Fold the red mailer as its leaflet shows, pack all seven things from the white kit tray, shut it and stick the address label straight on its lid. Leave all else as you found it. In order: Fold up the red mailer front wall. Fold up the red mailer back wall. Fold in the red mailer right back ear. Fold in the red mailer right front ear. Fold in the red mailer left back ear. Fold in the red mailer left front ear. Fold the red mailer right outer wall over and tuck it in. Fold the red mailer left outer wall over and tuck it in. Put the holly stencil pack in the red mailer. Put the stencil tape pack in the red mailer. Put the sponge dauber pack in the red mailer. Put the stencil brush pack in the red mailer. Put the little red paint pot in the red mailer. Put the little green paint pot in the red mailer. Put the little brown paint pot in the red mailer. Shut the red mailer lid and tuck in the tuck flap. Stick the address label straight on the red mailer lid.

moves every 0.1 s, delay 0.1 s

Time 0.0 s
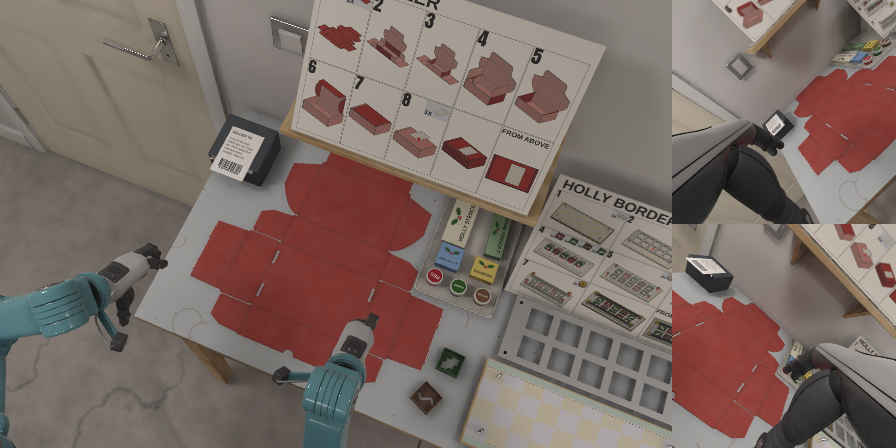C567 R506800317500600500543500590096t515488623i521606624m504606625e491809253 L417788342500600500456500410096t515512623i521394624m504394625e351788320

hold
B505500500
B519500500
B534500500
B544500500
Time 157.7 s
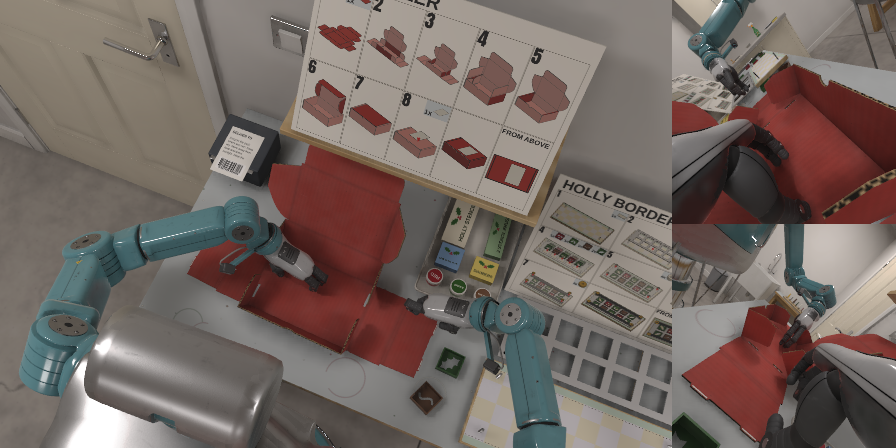C567 R545840343480597509411478540027t516517607i516576608m506543574e576785263 L479848366501600500406500535058t514489624i521416625m504416625e389804360

R501512501
R501513501
R501514500e499502502 Li501499500
R501514500 Lt502500501m499498501
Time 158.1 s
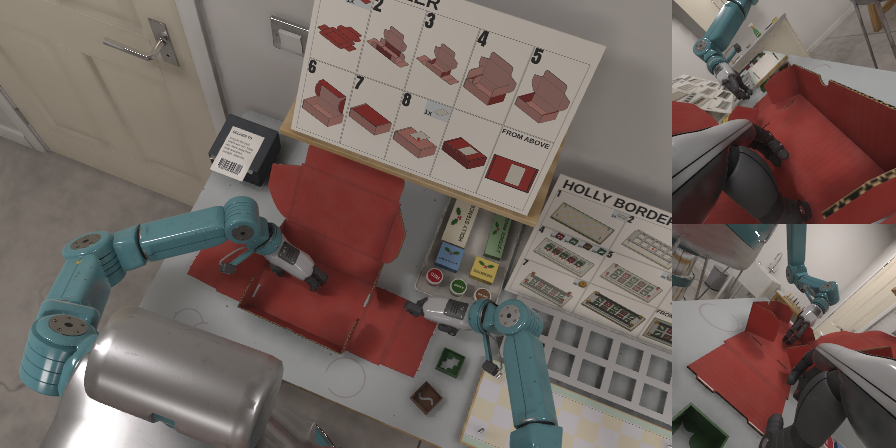C567 R545844343479597509411477540027t516517607i516576608m506543574e575787264 L479848366501600500406501535058t514490624i521416625m504416625e389804360

R501512501
R500510501
R500508501 Lt503501500
R500507501
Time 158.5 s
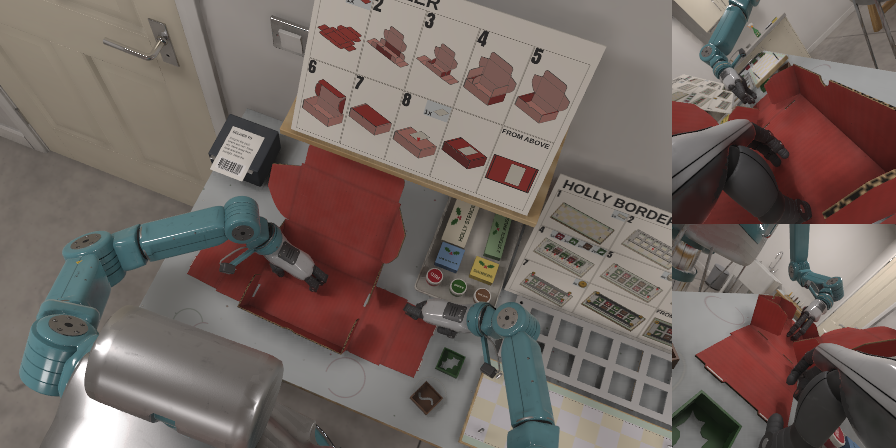C567 R545849343479597509411477540027t516517607i516576608m506543574e574788265 L479848366501600500406501535059t515490625i522415625m504416625e389804361

R500506501 Lm500498501
R500505501
R500503501
R500503501
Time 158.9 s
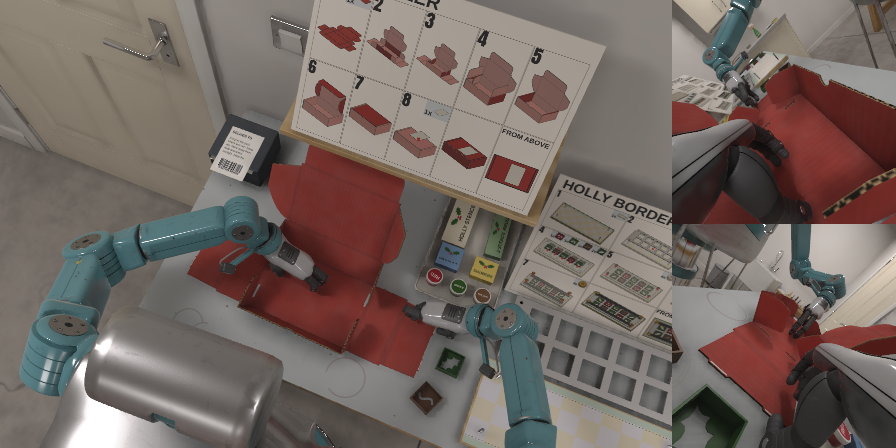C567 R545851344480597509411478540027t516517607i516576608m506543574e574789266 L479848366501600500406501535059t515490624i522415625m504416625e389804360

hold
Lt503502500
R500501501 Lt503502501m500497500
hold
hold
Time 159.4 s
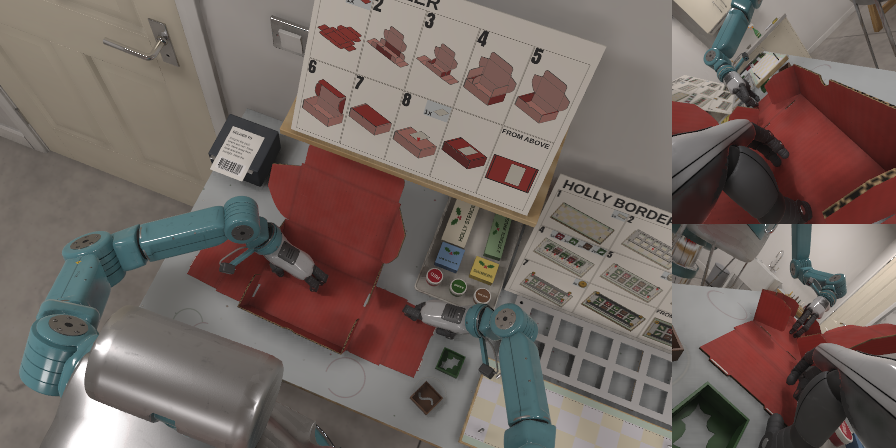C567 R545852344480597509411478540027t516517607i516576608m506543574e573789266 L479848367501600500406501535059t515490624i522415625m504416625e389804360

R498500502t499500500
R496500503
R495501503
R494501503
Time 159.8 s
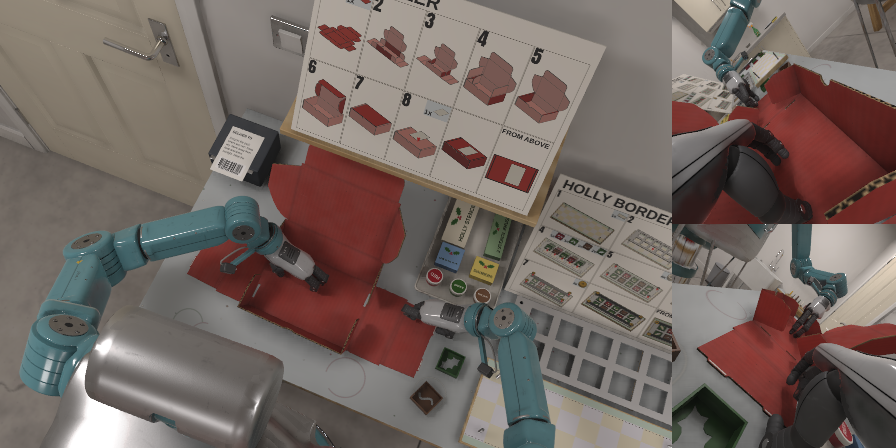C567 R545852344480598509411478540028t516517607i516576608m506543574e573789266 L480848367501600501406500535060t515490625i522415625m504414625e389804361

R493501503t500501499 Lm499499501
R493501504
R494501503t500502499 Lt500497500i499502500m500501500
Rt500503499 Lt500492500i499505500m500501500
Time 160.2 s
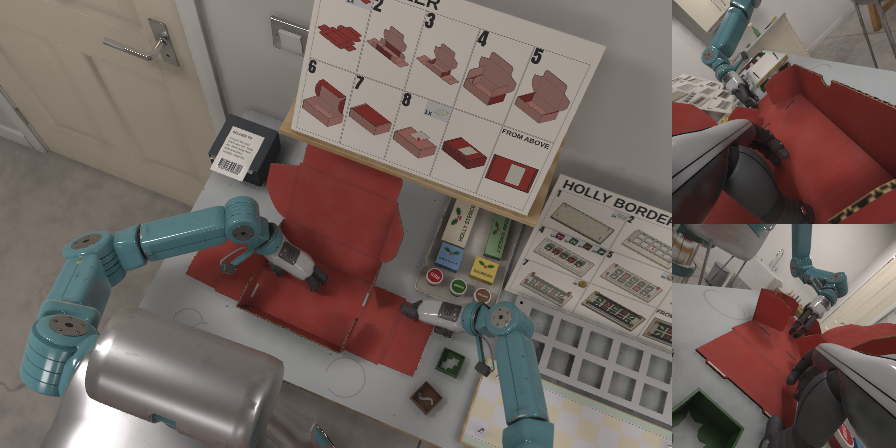C567 R544852345480598509411478541029t516516607i516576608m506543574e573790266 L479848366501600500406500535062t516493625i522415625m504416625e389804361

R496499502 Lt500487499i499507500m500502500
R496498502 Li500506500
R496497502501500502500t500504498
R496496502502500504500 Lt500489500i500503500m500503500
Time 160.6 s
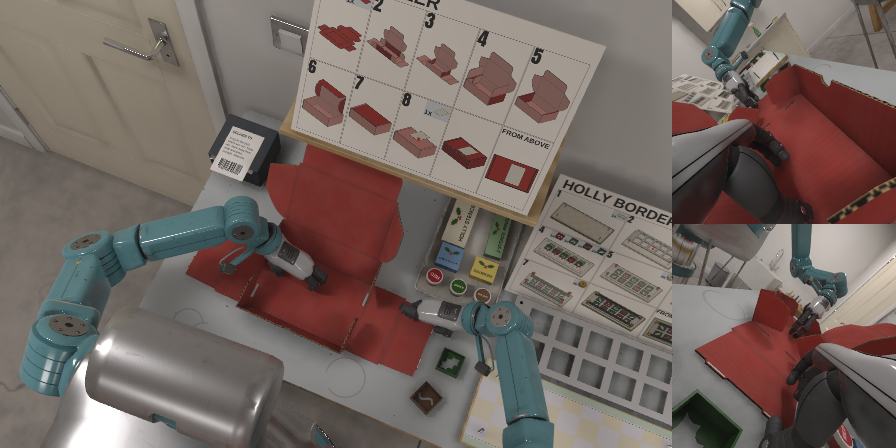C567 R544851345480598509411478541029t516515608i516576608m506543574e573789267 L479848367501600500406501535058t515491624i521419625m504416625e389804360

R496495501503500506500 Lt500493500i500501500m500501500
R496495502503500507500t500505497 Lt500495500i500499500
R496495502503500508500 Lt500496500m500499500
R496495502503499508500 Lt500497500i500498500
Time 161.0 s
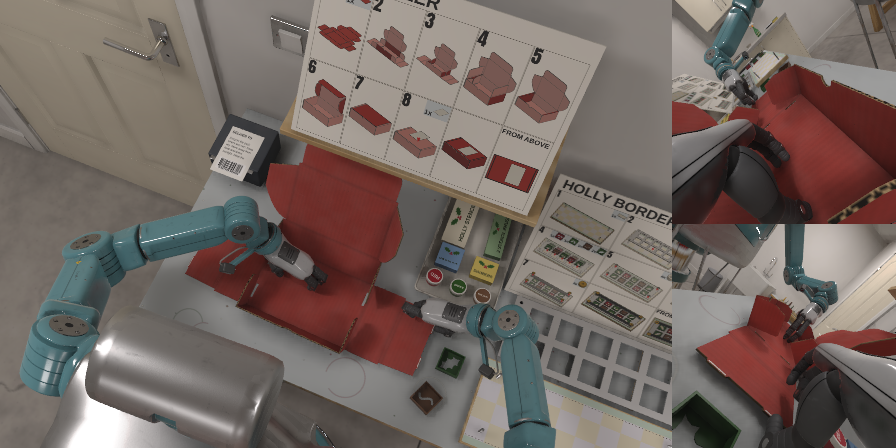C567 R544849345473595513413470540028t516517607i516576608m506543574e573790265 L479848367501600500406501535056t515491624i521420625m504418625e389804360

R496494502503499508500 Lt500497500i500497500
R495494502503500508500
R495495502503500507500t499502499 Lt500498500
R495495502503499507500
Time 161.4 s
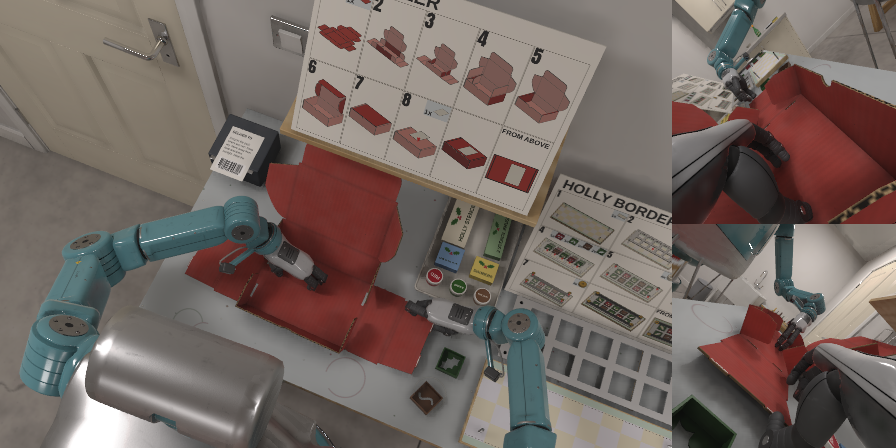C567 R544846345463591517417460538026t516519606i516576608m506543574e572792265 L479848367501600500406500535057t515491624i521420625m504418625e389804360

R495494502503499507500t499501499 Li500496500
R494494503503500507500
R493494503502500505500t500500499
R492495503
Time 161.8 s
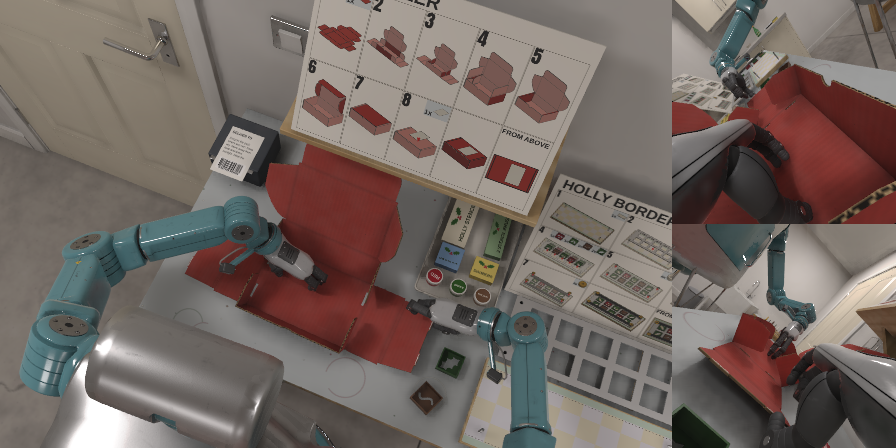C567 R543843345456587521421451537026t516519606i516576608m506543574e571793264 L479848367501600500406500535058t515491624i521418625m504418625e389804360

R492495504t500499500 Lm500498501
R492496504
R493498503
hold
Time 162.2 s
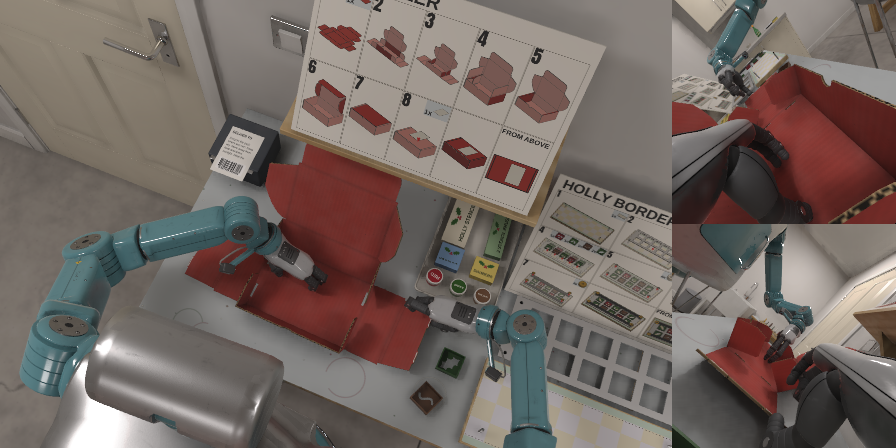C567 R542841346455587521421451536027t516518606i516576608m506543574e572792264 L479848367501600500406501535059t515492624i521418625m504418625e389804360

Lt500498500
hold
hold
R492499504
R488496506500499501500t501500500
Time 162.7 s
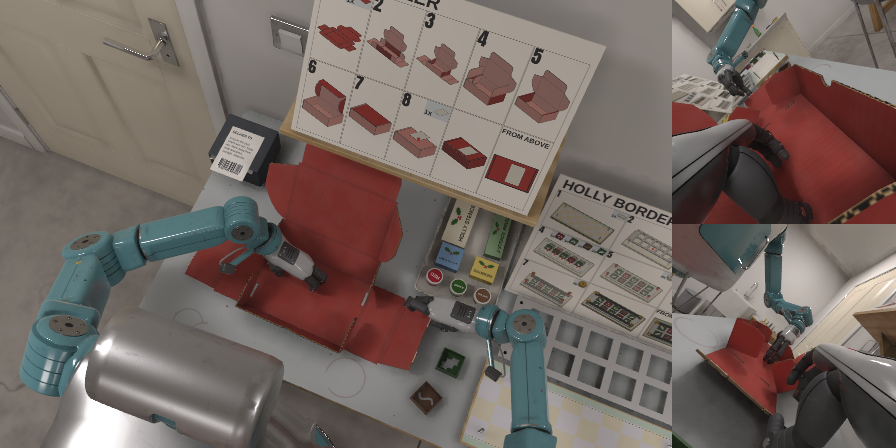C567 R542840346455587521421451536027t516518606i516576608m506543574e572792264 L479848366501600500406501535059t515492624i521417625m504418625e389804360

R487494507e501498504
R487495507
R487497506
R487498506t499500500
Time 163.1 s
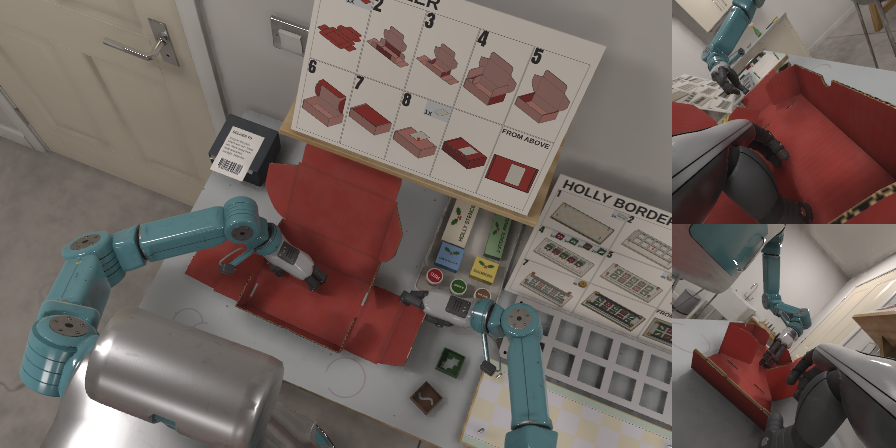C567 R538836348455587521421451536027t517518606i516576608m506543574e573791264 L479848366501600500406501535059t515492624i521417625m504418625e389805360

R487500505
R487500505t499499500
R488501506
R488501506
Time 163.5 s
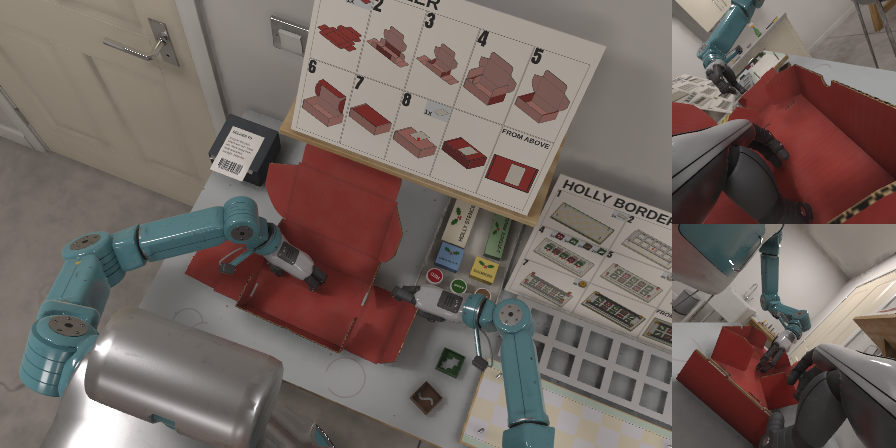C567 R534834349455587521421451536026t516518606i516576608m506543574e573791265 L479848367501600500406501535059t515492624i521417625m504418625e389805360

R489502506
R489503506t500498501
R489504506t499497501
R489505505t499496501
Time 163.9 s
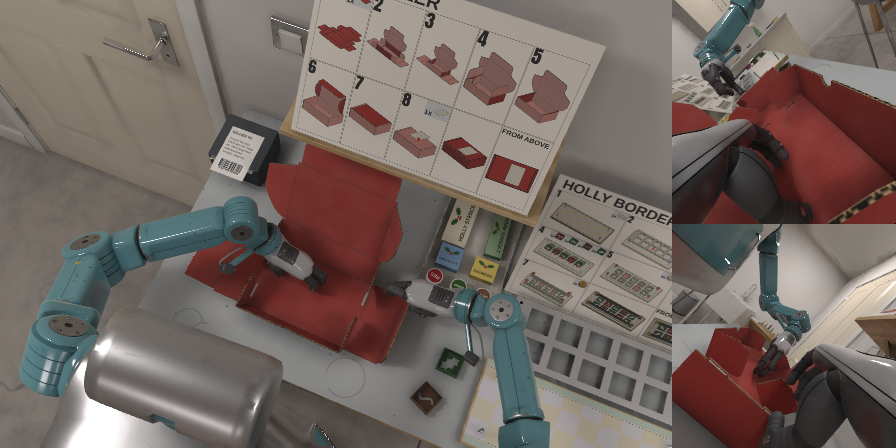C567 R530833351455587521421450536025t516520606i516576608m506543574e572791266 L479848367501600500406501535059t515492624i521417625m504418625e389805360

R489506505t499495501
R490508505
R492509504t500494501
R493506504
